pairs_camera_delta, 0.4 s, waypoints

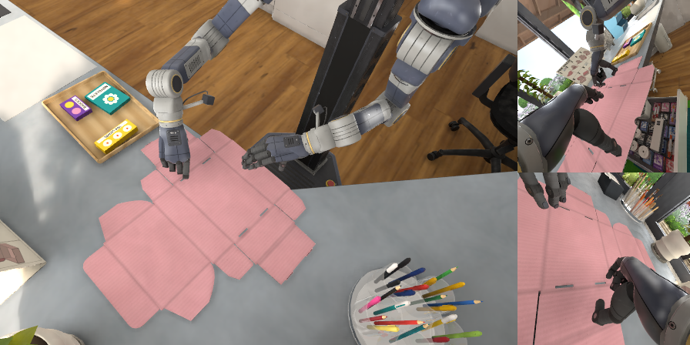R -213 -18 889, -11 50 86, 22 86 -47, 29, tips 16 17 107, 16 77 108, 6 44 74, -10 40 66, -21 39 60. L 15 -26 876, -46 55 70, 88 21 43, 96, tips 15 12 123, 21 -105 125, 4 -106 125, -13 -107 121, -28 -105 102. Base. Camera 1554, 11 -51 -86

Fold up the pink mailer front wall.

R: position x=+13 y=+15 z=-2 rotation rx=+1.0 ry=-5.8 rz=-10.4 grip=-1 thumb thumb_x=+0 thumb_y=+0 thumb_z=+0 index index_x=+0 index_y=+0 index_z=+0 middle middle_x=+0 middle_y=+0 middle_z=+0 little little_x=+0 little_y=+0 little_z=+0 | L: position x=-6 y=-5 z=+17 rotation rx=+2.4 ry=-12.7 rz=-6.1 thumb thumb_x=+0 thumb_y=+0 thumb_z=+0 index index_x=+0 index_y=-2 index_z=+0 middle middle_x=+0 middle_y=+0 middle_z=+0 little little_x=+0 little_y=+0 little_z=+0 | base forward=+0 left=+0 turn_left=+0.0
